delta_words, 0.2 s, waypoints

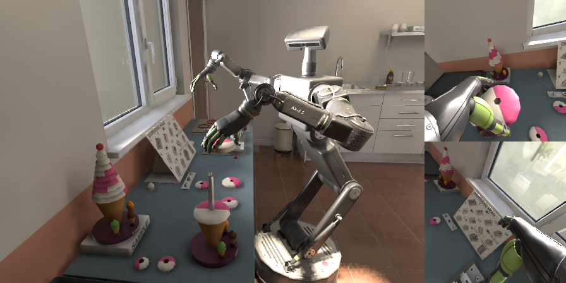R -51 233 1498, 4 98 -18, -95 -1 -30, 96, tips 15 -26 115, 21 119 116, 4 120 117, -13 120 113, -28 116 93. L 23 313 812, -15 94 32, 94 3 35, 96, tips 15 6 125, 23 -114 121, 3 -109 125, -13 -104 121, -28 -99 105. Base. Camera 648, -1 35 94, 100 4 0

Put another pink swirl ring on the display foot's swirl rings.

R right 0 close 1t500500500i500501500m500501500l500500500 L left 4 up 12 near 52 tipnear 1 ccw 10 close 8t499488502i500500500m501510501r500502501l500500500 B500500500
